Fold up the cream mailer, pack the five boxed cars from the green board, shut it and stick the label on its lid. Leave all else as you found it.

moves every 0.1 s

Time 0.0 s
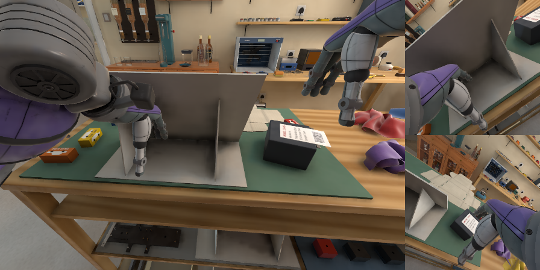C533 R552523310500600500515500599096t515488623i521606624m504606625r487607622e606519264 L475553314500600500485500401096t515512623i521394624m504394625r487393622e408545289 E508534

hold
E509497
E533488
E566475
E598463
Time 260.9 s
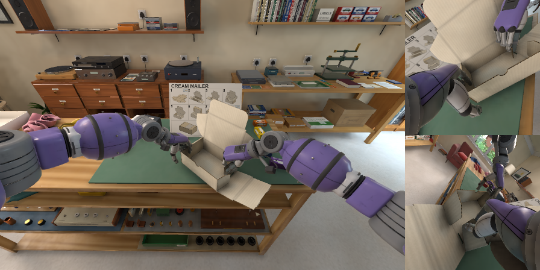C537 R529621353495598521404490525000t529551620i517553624m506545562r490544556e594571278 L481617364504600499434502425036t515485624i516411625m506457574r490460566e418547293 E500538

Li490504499
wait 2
Lm499497507
Li490505498
hold
L497514501
Rt489527483i509460472 L497512501
L498509501
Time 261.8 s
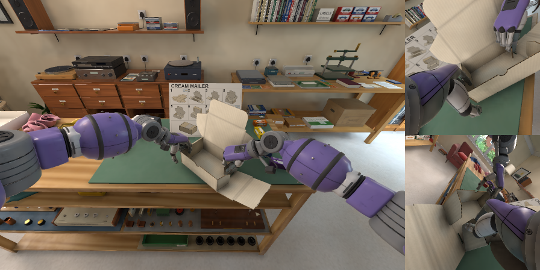C537 R529621353495598521404490525000t529551620i517553624m506545562r490544556e594571278 L481617364504600498433501425036t515485624i515411625m506457574r490460566e417547293 E500538

L499506501i490506498
L500504501i490506499
L501502501i491506499
L501501501
L501501500i494505499m500498504
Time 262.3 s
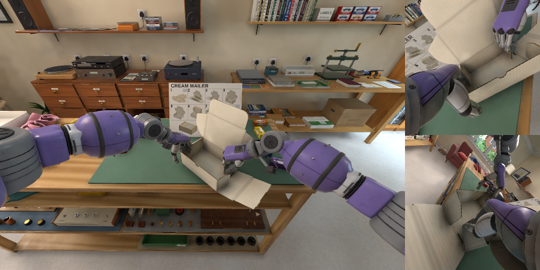C537 R529621352495598521404489525000t529551620i517553624m506545562r490544556e594571277 L482616363502600497434499425036t515485624i512413625m505455577r490460566e418546293 E500538

L501501499
Li495503499
Lm500500501
Li496503499m501500500
Lm501501499
Li497502500
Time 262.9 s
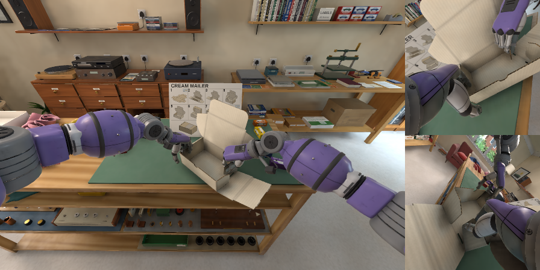C537 R529621352495598521404489525000t529551620i517553624m506545562r490544556e595571277 L482616363502600497434499425035t515485624i512414625m507455578r490460566e418546293 E500538

Li497501500m500501498
Li498500500m500501497
Lm500501497
Li499499500
hold
L499502502500501501500i500498500
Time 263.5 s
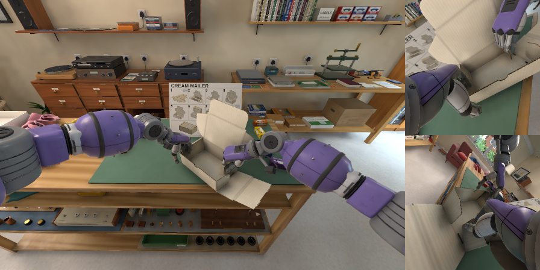C537 R529621352495598521404489525000t529551620i517553624m506545562r490544556e595571277 L482616363502600497434499425034t515485624i512414625m507457575r490460566e418546293 E500538

L499501503501502502500
L498501504502502503500i501498500
L498500505502502504500
L498500505502502504500i500497500
L497500505502502503500e503494502
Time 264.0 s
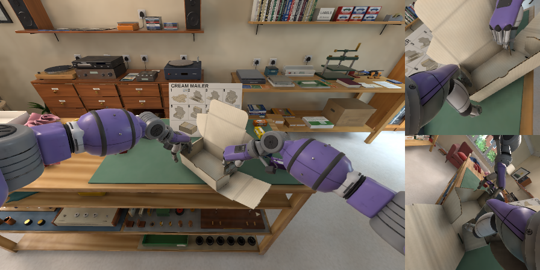C537 R529621352495598521404489525000t529551620i517553624m506545562r490544556e594571277 L481616364495600500431497428034t515485624i515414626m507457575r490460566e419545294 E500538

L497499505502502502500e502495502
Li499496499
L499501502
hold
L499500502500499500500
hold
Li498499500
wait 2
Li498500500
hold
L499501502
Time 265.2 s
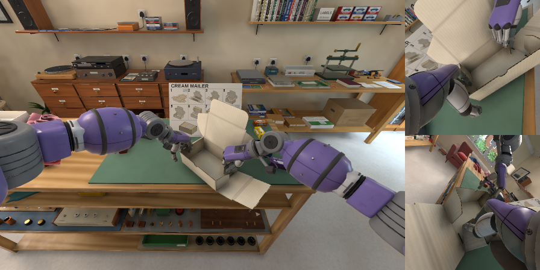C537 R529621352495598521404489525000t529551620i517553624m506545562r490544556e594571277 L480616364494600501430497429036t515485624i515412625m507457575r490460566e420544294 E500538

L499502502498499498500
L499503503i498500500
L499505503498500499500
L498506502499500499500i498500500
L498507502
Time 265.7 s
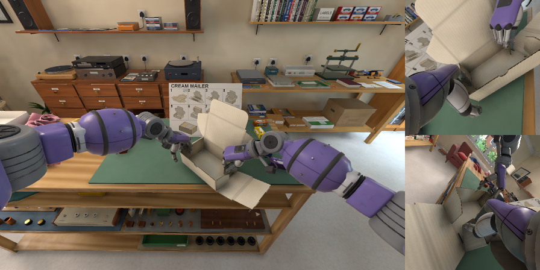C537 R529621353495598521404489525000t529551620i517553624m506545562r490544556e594571277 L481617365497600499429498429035t515485624i515412626m507457575r490460566e420546294 E500538

L498508502
L498510501m499499500
L498511501
L498513501
hold
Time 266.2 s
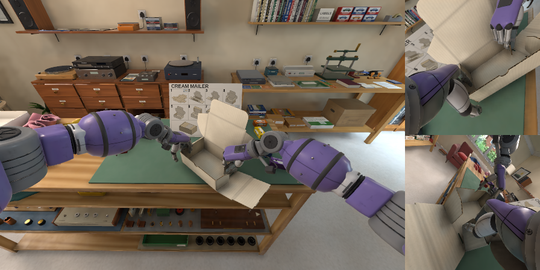C537 R529621353495598521404490525000t529551620i517553624m506545562r490544556e594571278 L481617366499600501429500429035t515485624i516414626m506457573r490460566e420547294 E500538

Li497497499
hold
Li497496499m500499502
hold
Li496496499
Li496495499
hold
Lm499499503
hold
Lt500498500i496494499
Lt502483500
Lt502479501
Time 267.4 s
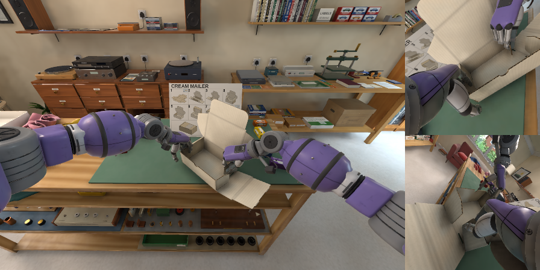C537 R529621353495598521404490525000t529551620i517553624m506545562r490544556e594571278 L481617366499600501429500429033t515483624i516413625m506457574r490460566e420547294 E500538

Rt488526484i509460471 Lt502479500i496495499
hold
hold
Lt500495499
Lt500492497
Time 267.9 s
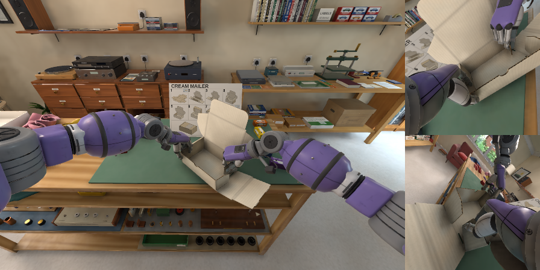C537 R529621353495598521404490525000t529551621i517553624m506545562r490544556e594571278 L481617366499600501430500429012t518462625i516413625m506457574r490460566e420547294 E500538

Lt499492496
Lt498493496
Lt498493496
Lt499491495
Lt499491495
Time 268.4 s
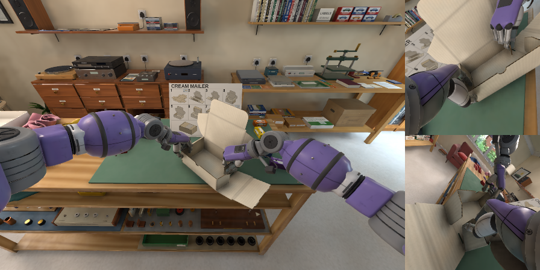C537 R529621353495598521404490525000t529551621i517553624m506545562r490544556e594571278 L481617366499600501430500429006t516456621i516413625m506457574r490460566e420547294 E500538

hold
hold
R499509500500500499500
R499509500501500499500
R499509499501500499500
R499510499501500498500
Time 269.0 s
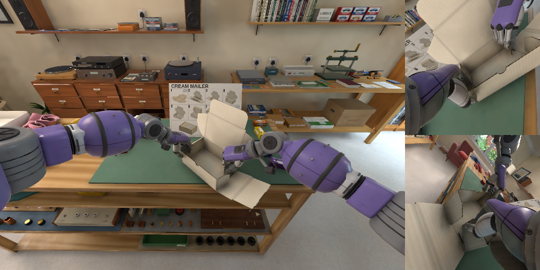C537 R529621353496597522404491525000t529551621i517553624m506545562r490544556e595571278 L481617366499600501430500429006t516456621i516413625m506457574r490460566e419547294 E500538

R498510499501499498500
R498510499501499499500
hold
hold
R499508500t493530480i508463476
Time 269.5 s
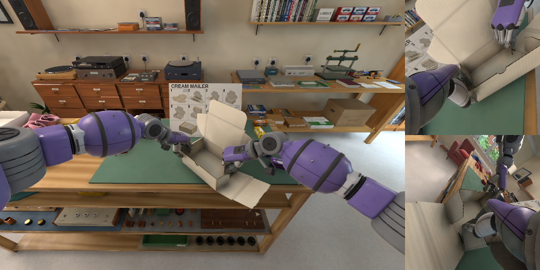C537 R529621353498597524403492525000t529551621i517553624m506545562r490544556e595571278 L481617366499600501430500429006t516456621i516413625m506456574r490460566e419547294 E500538

R499506500
R499504501
R499502501
R499501502499500501500
R500501502498500502500
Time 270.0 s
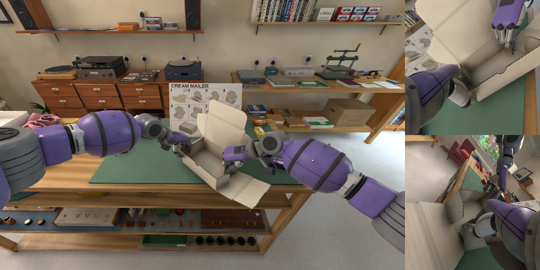C537 R530621352498597523403492525000t529552620i517553624m506545562r490544556e595571277 L481617365499600501429500429006t516456621i516413625m506456574r490460566e419547294 E500538

R500500503498500503500
R500500503497500503500
R500501502498500502500
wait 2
Lt500496498i498498499m500500501
Lt500501500i500501500m500500501
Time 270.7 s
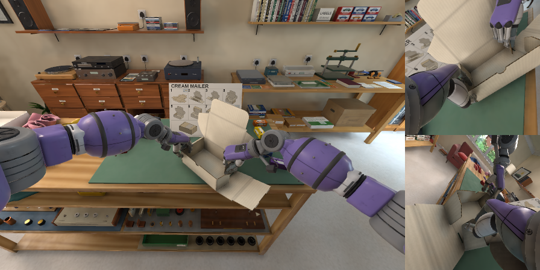C537 R530620352495598520404490525000t529552620i517553624m506545562r490544556e594571278 L481617365499600501429500429006t515456621i516413625m506457575r490460566e419547294 E500538

Li500499500m500499500
Lt500501500i500497500m500499500
Lt500501500i500495500
Lt500502500i499494500
Lt499517502i498489500
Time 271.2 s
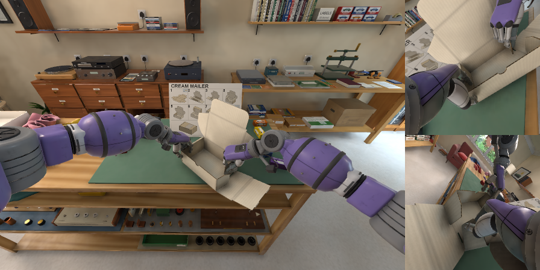C537 R530620352495598520404490525000t529552620i517553624m506545562r490544556e594571278 L481617366499600501430500429011t516460621i517410626m506457573r490460566e420546294 E500538

Lt499528502i498489499m500499502
Ri509462475 Lt500526502i498491498
Lt500516501i497494498
hold
hold
Lt500501500i496496499m500499502
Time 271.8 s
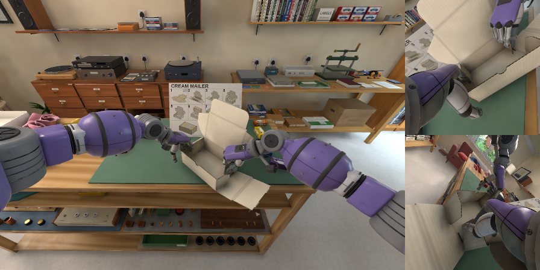C537 R530620352495598520404490525000t529552620i517553624m506545562r490544556e594571278 L481617366498600501429500429044t515489624i516403626m506457574r490460566e420546294 E500538

L498513500
L498514500
Lm500498503
L498515500
Li496496498
Lm500498503
hold
Li495496499
hold
L498512500m500497503
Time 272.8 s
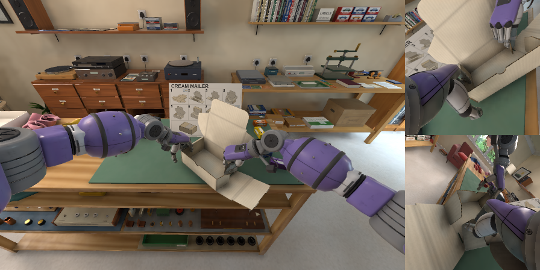C537 R530620353495598520404490525000t529552620i517553624m506545562r490544556e594571278 L481617366499600502429501429045t515490624i515403626m507457574r490460566e419547294 E500538

L498508501i495497498m500497504
L499505501
L501502501m499498503
L502499501i496499499
L503497499
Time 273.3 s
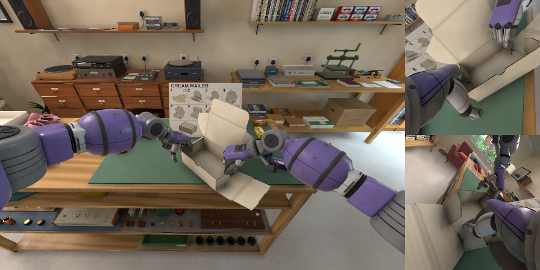C537 R530620352495598520404490525000t529552620i517553624m506545562r490544556e595570277 L481616364497600499430497429046t515490624i513402625m506455576r490460566e420546294 E500538

L504496498i498499499
L504496497
L503497497i501501500m500502498
Li503503501
Li503504501m500502498
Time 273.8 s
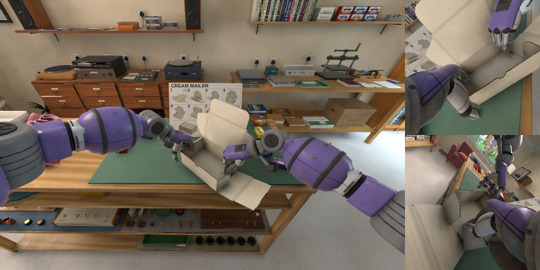C537 R530620352495598520404490525000t529552620i517553624m506545562r490544556e595570277 L483614363497600499430497429045t515490624i513403625m506456575r490460566e420544294 E500538

Rt492529481i509462474 Li502505501
Li501505501
Li500505500
Li500504500
Li500504500
L501501499i500504500
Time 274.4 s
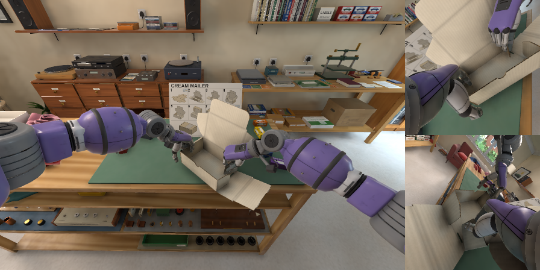C537 R530620352495598520404490525000t529552620i517553624m506545562r490544556e595570277 L483615363497600499430497429041t515490624i515411625m506457575r490460566e420545294 E500538

Li500505500
L500501500
hold
L498501497t500506500i500495500
L496501488501502500500t500509500i500492500
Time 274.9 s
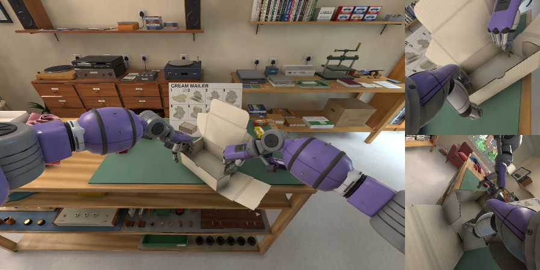C537 R530620352495598520404490525000t529552620i517553624m506545562r490544556e595570277 L483615363497600499430497429040t515491624i515415625m506457575r490460566e419545294 E500538

L493502482501504499500
L491502481501506499500t500504500e483497491
R499502501 L490501484500507500500
R498502504 L490500489500506500500
R496503506 L491501492
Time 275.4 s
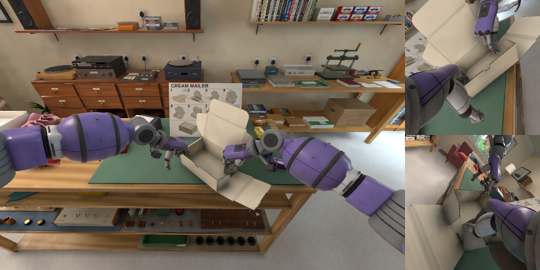C537 R529620353495598520404490525000t530552620i517552624m506545562r490544556e594571278 L478615354497600501423499436051t515499624i515408625m506457575r490460566e411543289 E500538

R494503509500498501500 L491501491
R492502511500496501500t490529481 L490501489
R490502513501495501500 L490501487499498500500
R489502514501494500500t492530480i508465476 L491501486499497500500
R488502514501493500500 L492500486500496500500
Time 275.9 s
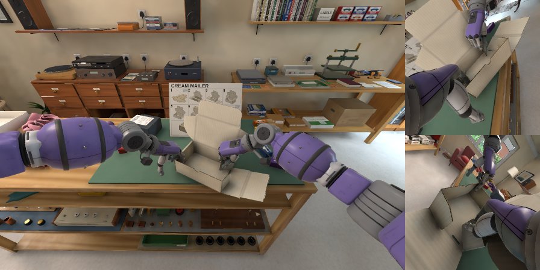C537 R525620358494598519402490519000t531552620i517551624m506545562r490544556e586570283 L473615347497600500424498435051t515499624i515408625m506457575r490460566e404543284 E500538

R487502515501492501500 L492500486500495500500
R486502515501492501500 L493500487500496500500
R486502514501493501500 L494501487499497500500
R486502513501495501500 L495501489
R487502512 L496501491i501502500
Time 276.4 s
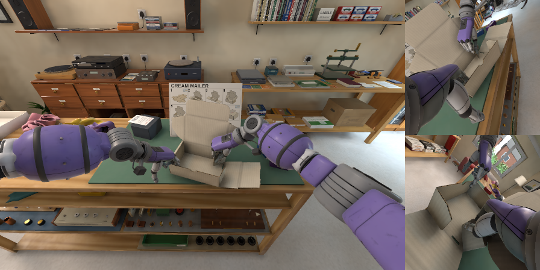C537 R518620365491598518401490505000t531552620i517550623m506545562r490544556e573568291 L469615340497600500429498430052t515499624i514406625m506457575r490460566e398542279 E500538

R488502510500500501500 L497501493500502500500
R491503508 L497501498500507499500i502504501
R495503506 L498501511500516497500
R497503504 L499500523501522496500
L500500528501526495500i502503501
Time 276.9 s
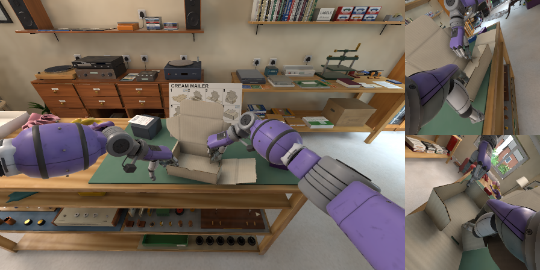C537 R514620368491598518401490503000t532552620i517550623m506545562r489544557e566566294 L467615344501600501416501445051t515499624i515409625m506457575r490460566e399543280 E500538

L499500529501529495500
L500499527502529496500i500499500
L500499523502526496500
L500501522501524497500i499498499
L500501516501517498500
